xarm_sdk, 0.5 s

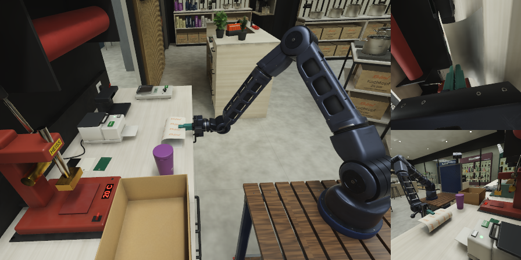R 607 564 957, 1 100 -4, 0 -4 -100, 2. Camera -317 486 1586, 82 0 -57, -2 -100 -3
arm.set_servo_cartesian([607.5, 563.8, 956.7, -92.1, -0.1, -0.4])
arm.set_gripper_position(12)

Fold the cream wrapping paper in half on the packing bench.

arm.set_servo_cartesian([604.4, 581.7, 950.9, -93.3, -0.1, -2.5])
arm.set_gripper_position(229)
